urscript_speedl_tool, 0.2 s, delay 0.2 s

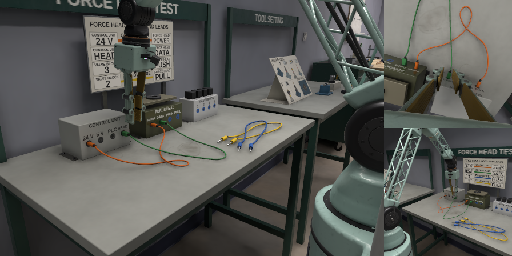R -203 260 998, -10 99 5, -48 0 -88, 30. Camera 1234, 0 29 96, 100 0 0

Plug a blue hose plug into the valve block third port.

speedl(in_tool([0.226, -0.064, -0.022, -0.09, 0.06, -1.12]), a=5)
rq_move(212)
